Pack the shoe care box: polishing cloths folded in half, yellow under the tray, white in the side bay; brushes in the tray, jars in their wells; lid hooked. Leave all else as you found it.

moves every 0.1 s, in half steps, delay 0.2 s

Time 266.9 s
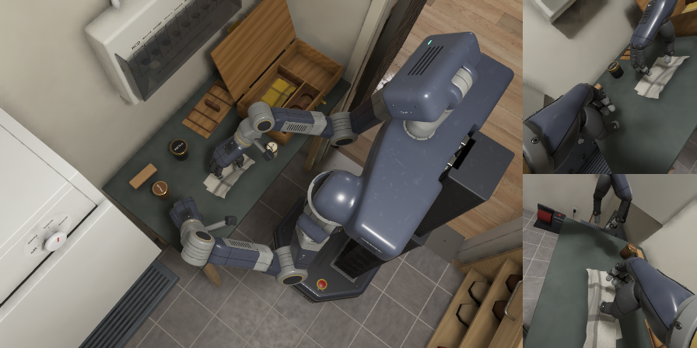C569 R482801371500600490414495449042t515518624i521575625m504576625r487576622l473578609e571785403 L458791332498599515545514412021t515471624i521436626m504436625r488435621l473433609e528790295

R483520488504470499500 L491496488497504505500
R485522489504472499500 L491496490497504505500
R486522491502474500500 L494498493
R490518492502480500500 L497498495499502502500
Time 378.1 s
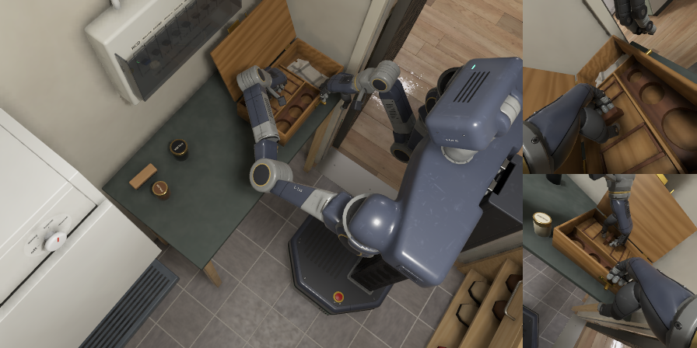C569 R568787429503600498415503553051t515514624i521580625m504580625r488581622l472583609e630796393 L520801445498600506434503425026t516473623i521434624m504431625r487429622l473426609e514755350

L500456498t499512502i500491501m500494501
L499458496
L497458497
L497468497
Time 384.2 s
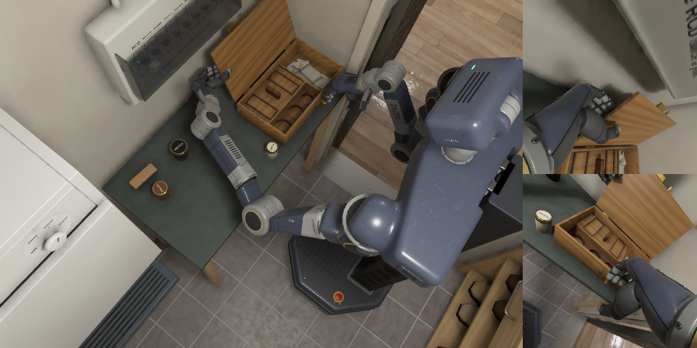C569 R572786428504600498416505554051t515514624i521580625m504580625r488581622l472583609e630796393 L476768444560513579576460449036t515479624i521428625m504428625r487427622l473425609e509768326

Lt500491500l500505500
Lt500496500i500504500m500505500r500506500l500505500
Lt500497500i500504500m500504500r500505500l500505500
Lt500497500i500504500m500505500
hold
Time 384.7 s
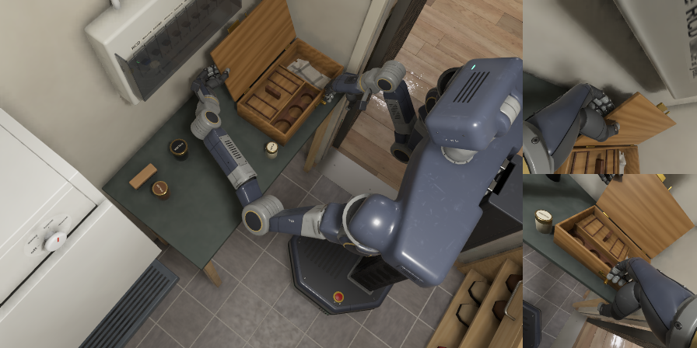C569 R572786428504600498416505554051t515514624i521580625m504580625r488581622l472583609e630796393 L476768444560513579576460449026t515473624i521432625m504432625r487433622l473430609e509768326

Lt500501500i501500500m500499500
Lt500494498i500504499m500501499
Lt499499500i500501500m500501500
Lt500495499i500502499
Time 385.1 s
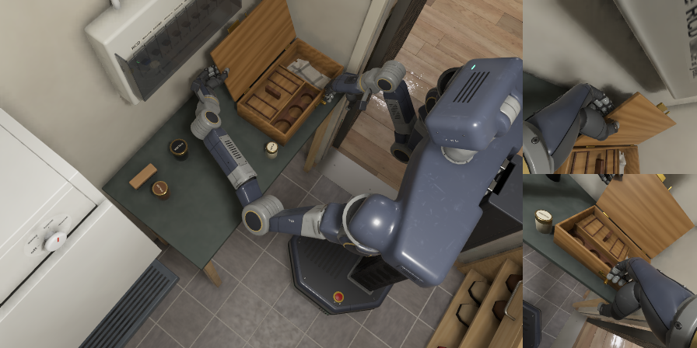C569 R572786428504600498416505554051t515514624i521580625m504580625r488581622l472583609e630796393 L476768444560513579576460449020t516470624i521436625m504436625r487436622l473433609e509768326

Lt501489497i500505498m500503499r500505500l499505500
Lt502483494i500509497m500505498r500503500l499503500
Lt501486496i500506499m500504499r500504500l500505500
Lt501490497r500503500
L496504499t500507503i500493503m500496502r500496500l500497500
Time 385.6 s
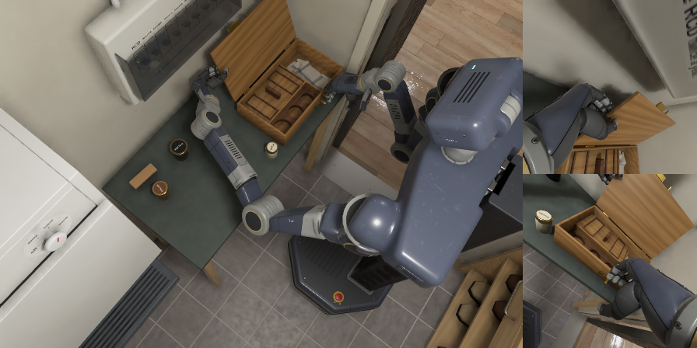C569 R573786427504600498416505554051t515514624i521580625m504580625r488581622l472583609e630796393 L477768444560513579576460449008t515464622i521443623m504440623r487439622l472437609e509768326

Lt500508503i500491503l500495500
Lt500507502i500493502m500496501
L504500499i500497500m500497500r500497500l500497500
L509496496503502505500t500500499i500500499
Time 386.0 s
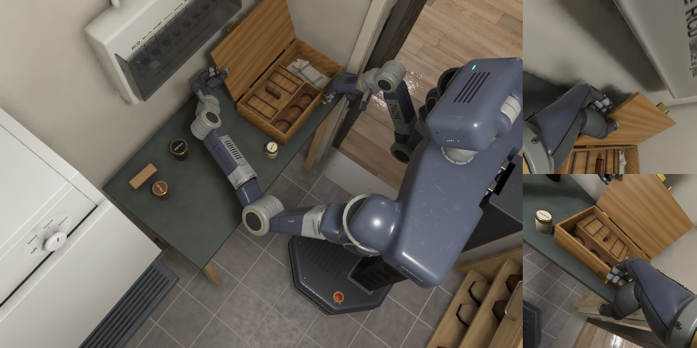C569 R572786428504600498416505554051t515514624i521580625m504580625r488581622l472583609e630796393 L476768444560513579576460449017t515470625i521437626m504438625r487437622l473436609e509768326

L512494491509504510500
L517492486512508516500
L522490482513510520500
L528488481516510523500
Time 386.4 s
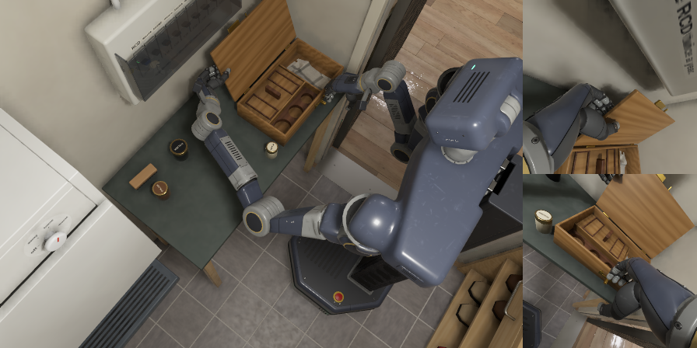C569 R572786428504600498416505554051t515514624i521580625m504580625r488581622l472583609e630796393 L478767443561513578577466446021t515471624i521435625m504435625r487434622l473433609e511770325

L532490480516512525500i500502500
L532492480515512527500i500503500
L532494480515512527500m500501500
L532496478515512527500
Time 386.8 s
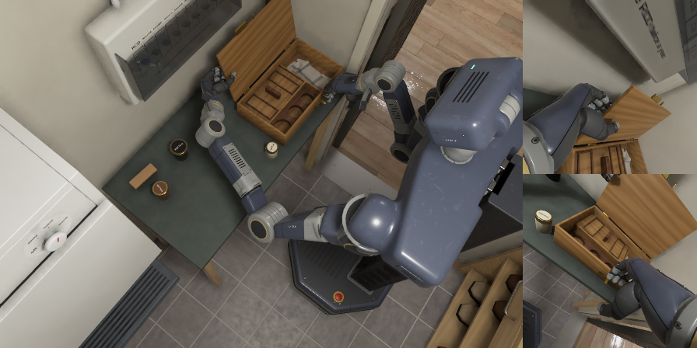C569 R572786428504600498416505554051t515514624i521580625m504580625r488581622l472583609e630796393 L484765439564516575577486437022t515471624i521434626m504435625r487434622l473433609e515775321

L532498478513512528500
L532500478513510528500i499502499e515516484
L532502478512510526500
L532506478511510528500
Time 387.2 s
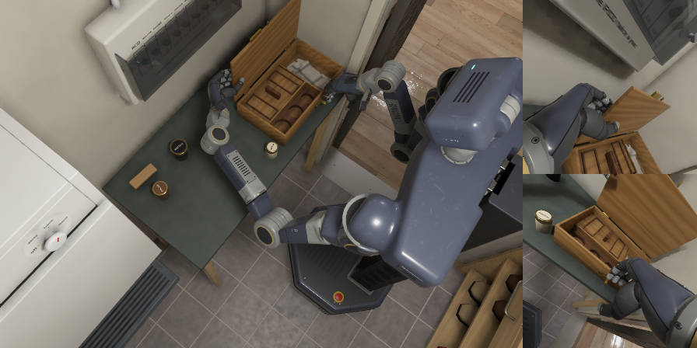C569 R572786428504600498416505554051t515514624i521580625m504580625r488581622l472583609e630796393 L489764435567521572572506431021t515471624i521435626m504435625r487434622l473433609e518778319

L532508478511510528500i500499500
L532508478511508528500
L532510478511508528500
L530512480511508528500
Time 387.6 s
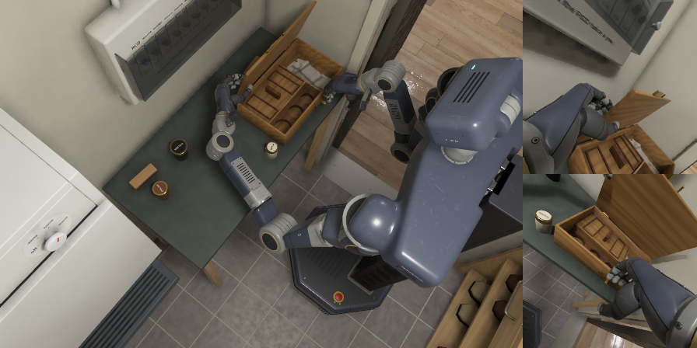C569 R572786428504600498416505554051t515514624i521580625m504580625r488581622l472583609e630796393 L496765430566529569564527428020t515471624i520436625m504435625r487434622l473433609e522782316

L528514481509508529500
L528518481509506529500t500498500
L528520481509504529500
L528520481509504529500
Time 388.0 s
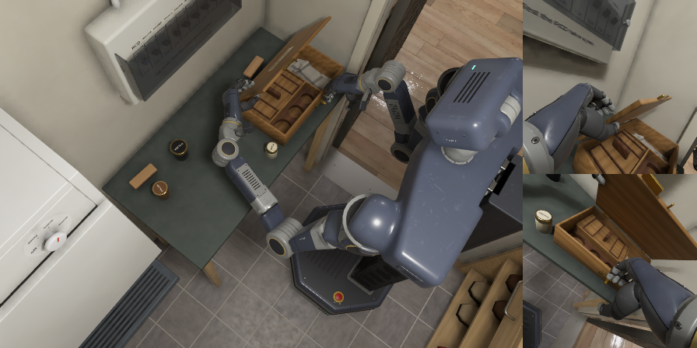C569 R572786428504600498416505554051t515514624i521580625m504580625r488581622l472583609e630796393 L502768426563538568552545427022t515473624i520435625m504435625r487434622l473433609e527786314

L526522481507504529500t500497499
L525524484507504529500t501496499
L525526486509504529500
L523528484509502529500
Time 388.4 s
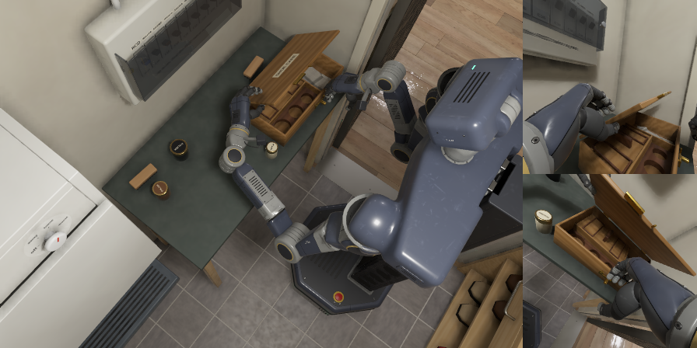C569 R572786428504600498416505554051t515514624i521580625m504580625r488581622l472583609e630796393 L508774422554548569536561430022t514473625i520435625m504435625r487434622l473433609e535790311

L523528484507500529500t501496500
L521530487507500529500t502496500
L520530489507500529500
L518530489507500527500
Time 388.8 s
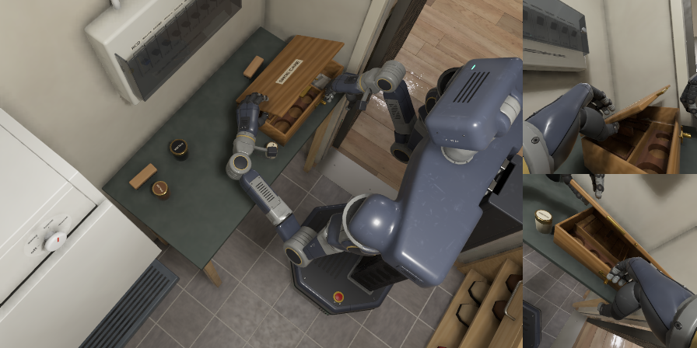C569 R572786428504600498416505554051t515514624i521580625m504580625r488581622l472583609e630796393 L512780419543554572521572434022t514472625i520435625m504435625r487434622l473433609e542793308

L517528492506498523500t502496499
L513522495505498519500
L511518495504500516500
L507512496502500510500
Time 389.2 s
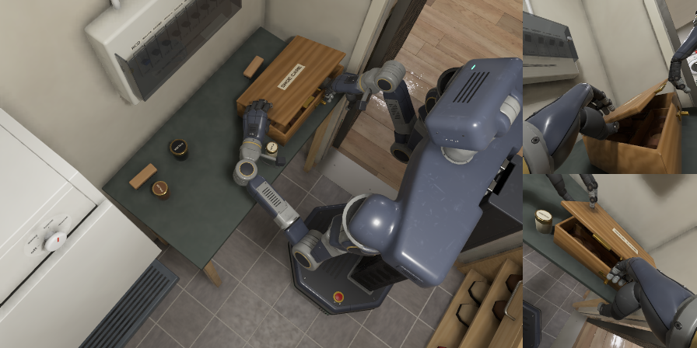C569 R572786428504600498416505554051t515514624i521580625m504580625r488581622l472583609e630796393 L515786417533557575508577437021t514471625i520435625m504435625r487434622l473433609e547794307

L504508499
L504502499500500502500t503497499
hold
hold
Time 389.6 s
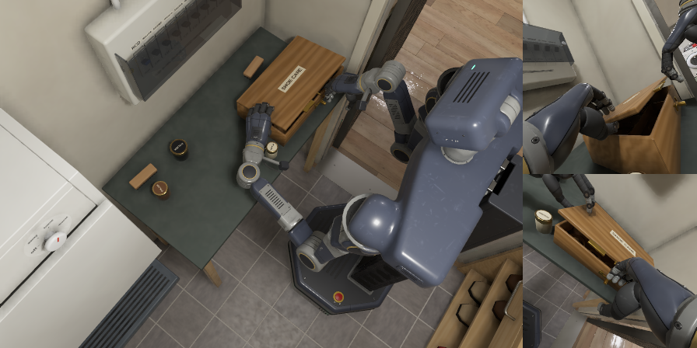C569 R572786428504600498416505554051t515514624i521580625m504580625r488581622l472583609e630796393 L516788416528558576502579439020t515471624i520435625m504435625r487434622l473433609e549795306

Lt502498500
R502498500t500499500i500501500m500501500r500501500l500501500
R497482505
R488464511500500502500
R469460526501500506500t500499500
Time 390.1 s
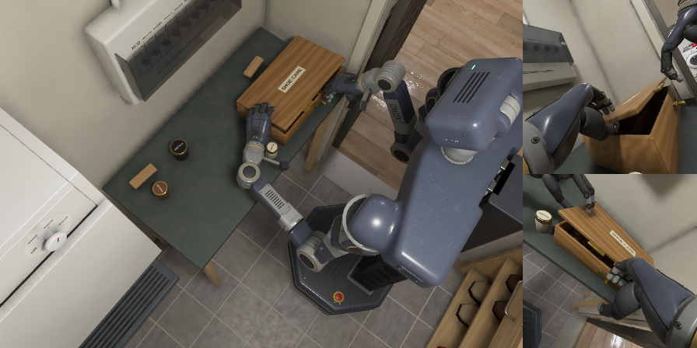C569 R572786428504600498416505554052t515514624i521580625m504581625r488581622l472583609e630796394 L516789416528558576502579439021t515472624i520435625m504435625r487434622l473433609e549795306

R452464538504500507500 Lt502496500
R439474546506500507500
R434484549504500507500
R432494549504500507500
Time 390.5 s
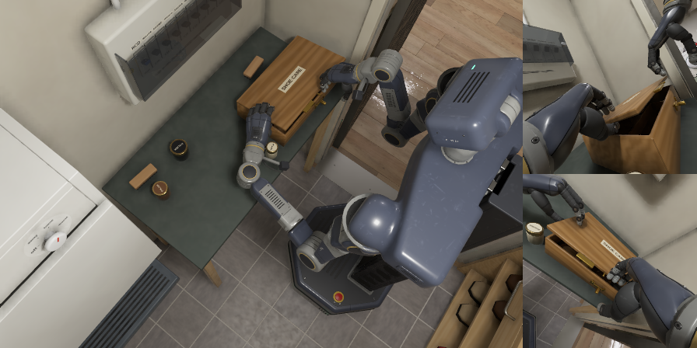C569 R566778433501600499416502554053t515513624i521581625m504581625r487582622l472584609e622793409 L516788416528558576502579439022t515472624i520435625m504435625r487434622l473433609e549795306

R432500551503500505500
R432506551501498504500 Lt502495499
R432510549501498504500
R429512548501498504500
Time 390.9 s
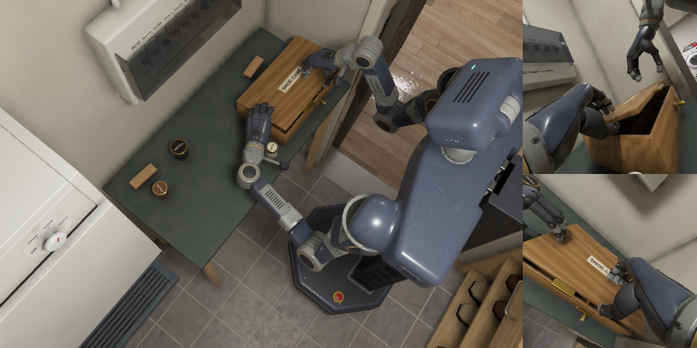C569 R548776446498600502416497554053t515512624i521581625m504581625r487582622l472584609e614788420 L516788416528558576502579439022t515472625i520435625m504435625r487434622l473433609e549795306

R430514550501500504500e478478528 Lt501495499
R432516549501500504500e478476528
R432516549
R430516550499498502500
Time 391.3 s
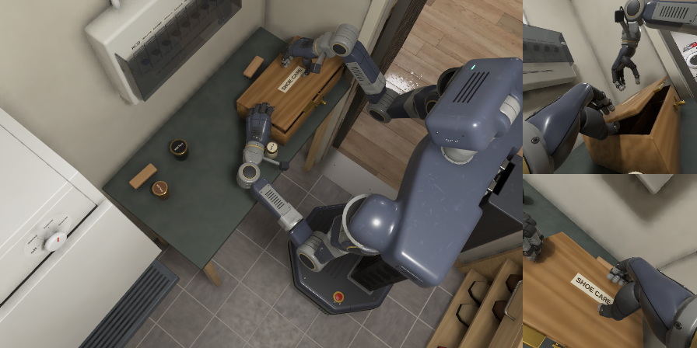C569 R533778457496600501415496553053t515512624i521581625m504581625r487582622l472584609e608782427 L516789416528558576502579439021t515471624i520435625m504435625r487434622l473433609e549795306

R430518550498500500500
R432522551498500500500
R434528549498500500500
R438540544498500500500
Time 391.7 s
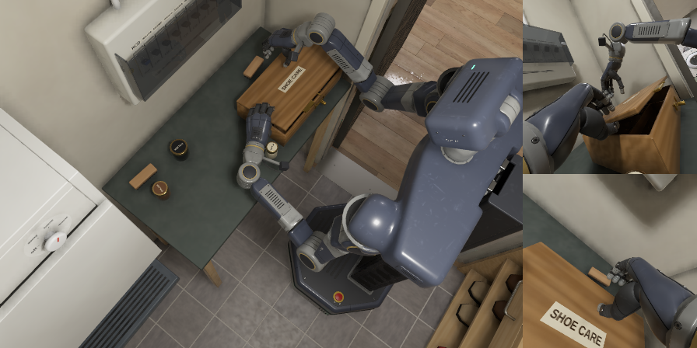C569 R517781468496600499415497553053t515512624i521581625m504581625r487582622l472584609e599775433 L516789416528558576502579439021t515471624i520435625m504435625r487434622l473433609e549795306

R447554537498500500500
R463566527498500500500
R478568520 Lt501496499
R488556511500500500500
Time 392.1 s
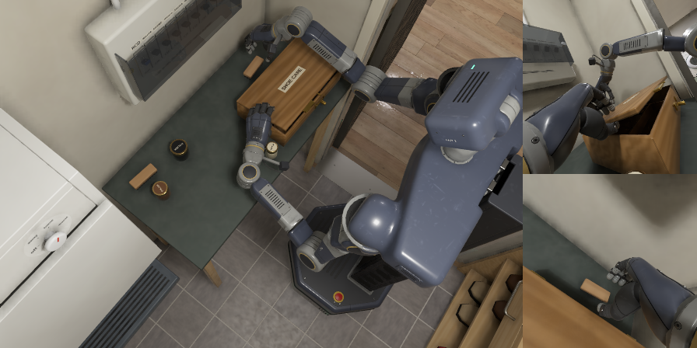C569 R504790477497600496415500552053t515512624i521581625m504581625r487582622l472584609e593769434 L516789416528558576502579439021t515471624i520435625m504435625r487434622l473433609e549795306

R495540503
R498522500
R502512500
R502506500
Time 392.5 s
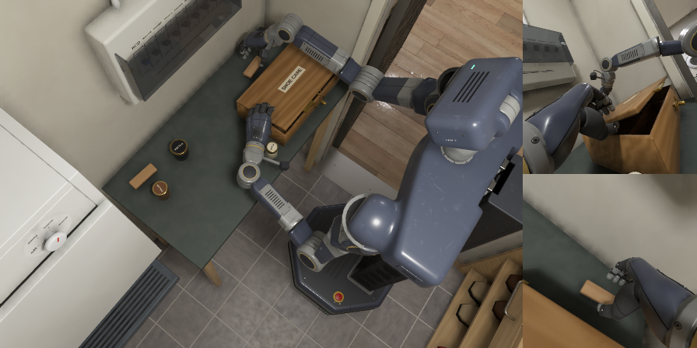C569 R501800479498600496415500552053t515512624i521581625m504581625r487582622l472584609e592769434 L516789416528558576502579439021t515471624i520435625m504435625r487434622l473433609e549795306

hold
hold
Lt501497500
Rt500501500r500498500l500498500
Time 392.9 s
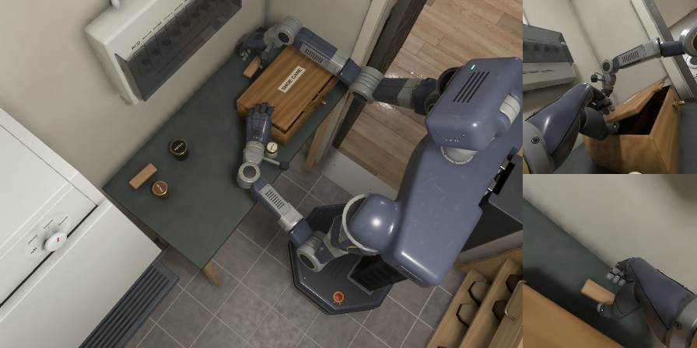C569 R501802479498600496415500552053t515512624i521581625m504581625r487582622l472584609e592769433 L516789416528558576502579439021t515471624i520435625m504435625r487434622l473433609e549795306

R504508499t500506500i500497500m500499500
R504516499t500502500i500498500m500498500
R502522500t500505500i500497500
R502526500t500498500i500501500 Lt502496499
R502526500t500498500i500501500
R502524500
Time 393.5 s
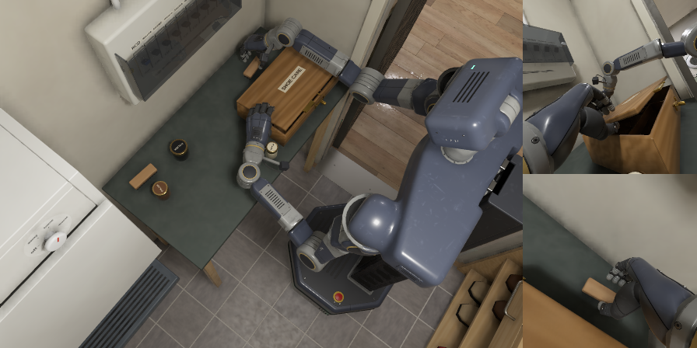C569 R501805479498600496415500552047t515517624i521578625m504580625r488580622l472582609e593770432 L516788416528558576502579439021t515472625i520435625m504435625r487434622l473433609e549795306

R501520498
R502514500
R502506500
hold
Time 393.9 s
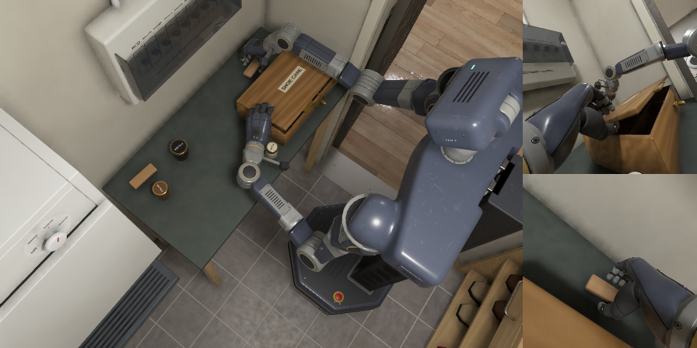C569 R502810479498600496415500552050t515514624i521579625m504580625r488580622l472582609e593771432 L516789416528558576502579439021t515471624i520435625m504435625r487434622l473433609e549795306

hold
Lt501496500
hold
R502500500
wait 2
R502500500t500505500i500495500m500495500r500495500l500495500
Lt501495499
Rt500505500i500495500m500495500r500495500l500495500
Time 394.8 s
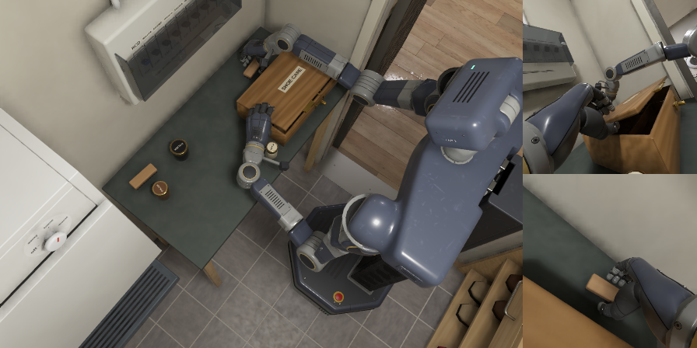C569 R502810479498600496415500552050t515514624i521579625m504580625r488580622l472582609e593771432 L516789416528558576502579439021t515472625i520435625m504435625r487434622l473433609e549795306

Rt500504500i500495500m500496500r500495500l500495500
R502500500t500504500i500495500m500496500r500495500l500495500
Rt500504500i500495500m500496500r500495500l500495500
Rt500504500i500495500m500496500r500495500l500495500
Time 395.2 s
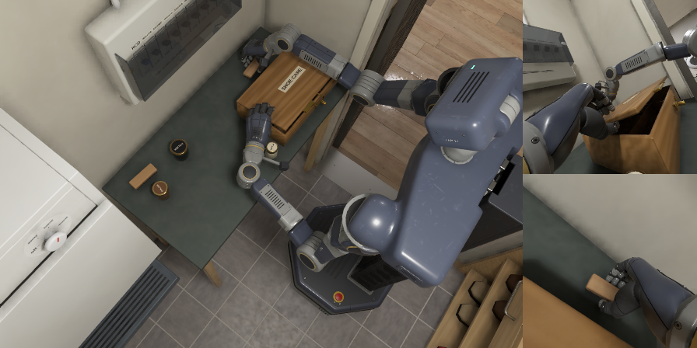C569 R502810479498600496415500552036t515521624i521572625m504573625r488573622l472574609e593771432 L516789416528558576502579439021t515471625i520435625m504435625r487434622l473433609e549795306

Rt500499500i500495500m500496500r500495500l500495500 Lt501496498
Rt500499500i500501500m500496500r500499500l500495500
Ri500501500m500495500l500495500 Lt501496499
Rt500503500i500498500m499500500r500499500
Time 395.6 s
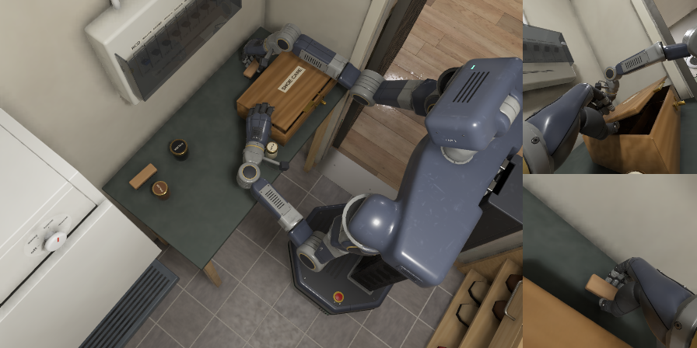C569 R501810479497600496415500552031t515522625i521568626m504569625r487568622l472569609e593771432 L516789416528558576502579439020t515471624i520435625m504435625r487434622l473433609e549795306

Rt501511498i500493499m500499499 Lt501497500
Rt501519495i500489497m500497498r500497499
R502490500t502523494i500488497m500494498r500496499
R502468500
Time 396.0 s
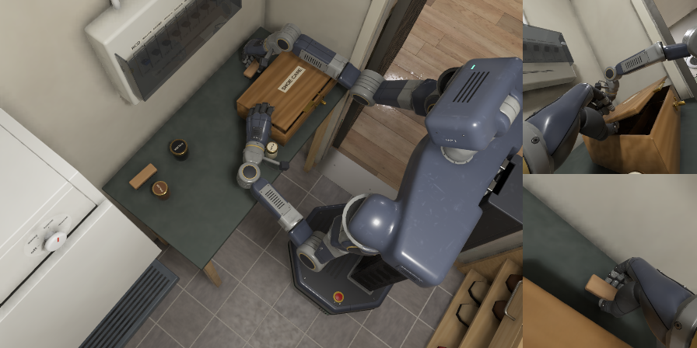C569 R502810479498600496415500552030t515522624i521567626m504567625r487567622l472564609e593771432 L516789416528558576502579439021t515471624i520435625m504435625r487434622l473433609e549795306

R503440497500498502500t501522494i499487496m500493498l500499500
R506420492
R513410487501496504500e506490515
R523412478503494505500e513498513
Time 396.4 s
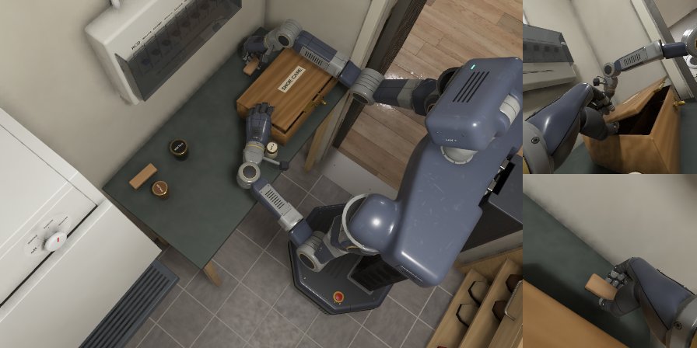C569 R502803479497600496415500552028t516523624i521567626m504567625r487566622l472564609e593770433 L516788416528558576502579439021t515471624i520435625m504435625r487434622l473433609e549795306

R537424464503490505500
R548440451501484506500 Lt501497500
R559454445501480506500
R566464439501480504500
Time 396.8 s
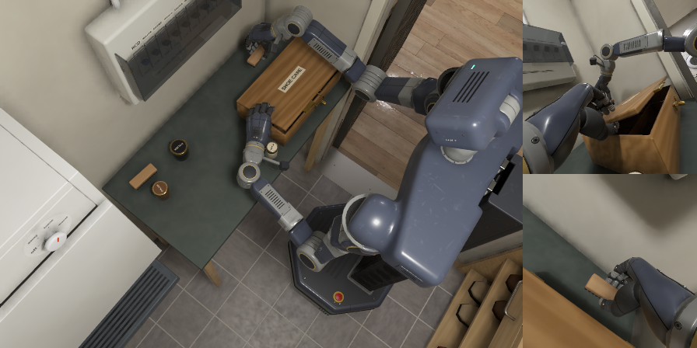C569 R506785475494600498412495548028t516523624i521567625m504566625r487566622l472563609e595770435 L516789416528558576502579439021t515471624i520435625m504435625r487434622l473433609e549795306

R569472436501478504500t499522494
R570480434499476504500
R571486436499474502500
R571488436500474502500
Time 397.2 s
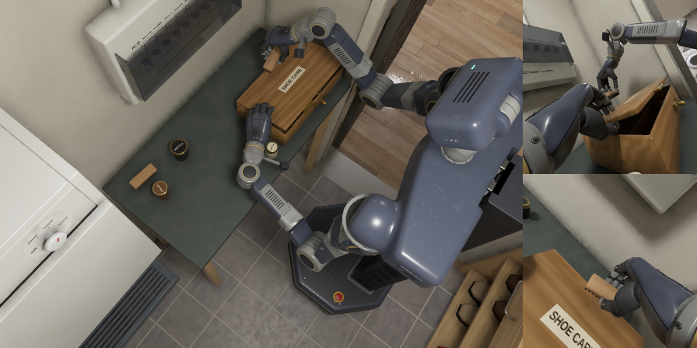C569 R521775460489599499406490532028t515523624i521567625m504566625r487566622l472563609e605779430 L516788416528558576502579439021t515472625i520435625m504435625r487434622l473433609e549795306

R571490436500474502500 Lt501496499
R571492436499474502500
R571496436499474502500 Lt501495499
R573500435499474502500
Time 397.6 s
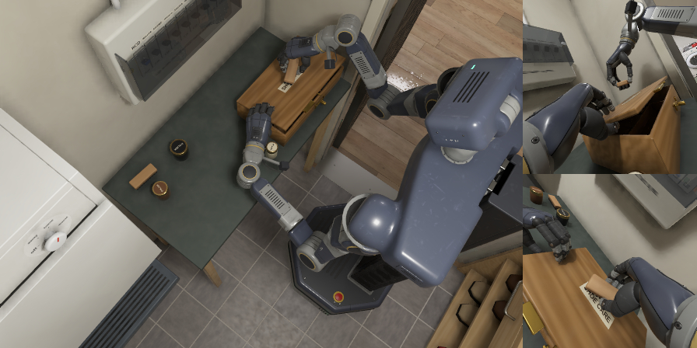C569 R534773448487599498402488516028t515523624i521567625m504566625r487566622l472563609e611784426 L516788416528558576502579439021t515472624i520435625m504435625r487434622l473433609e549795306

R572502433499472502500
R570502434499472502500
R568506439498474500500
R564510441498476500500
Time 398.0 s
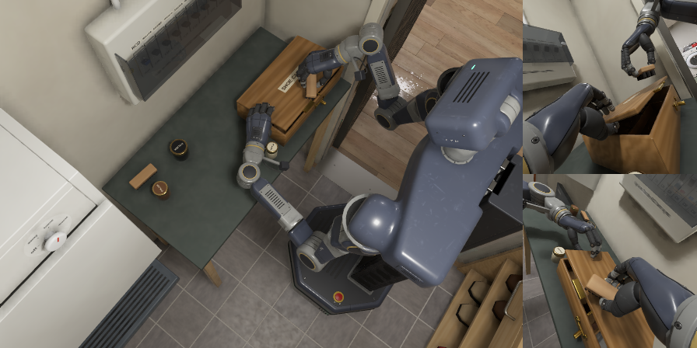C569 R549772434485599495401485497028t515523624i521567625m504566625r487566622l472563609e618789419 L516789416528558576502579439021t515471624i520435625m504435625r487434622l473433609e549795306

R554514450499480502500
R541516464499484502500 Lt502496500
R523514478498490500500
R510508491
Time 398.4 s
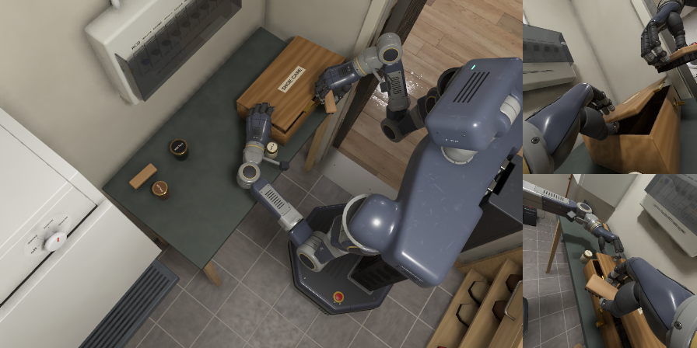C569 R562773422485599492403483480028t515523624i521567625m504566625r487566622l472563609e624793410 L516789416528558576502579439021t515471624i520435625m504435625r487434622l473433609e549795306

R503504497
hold
hold
Lt501495499
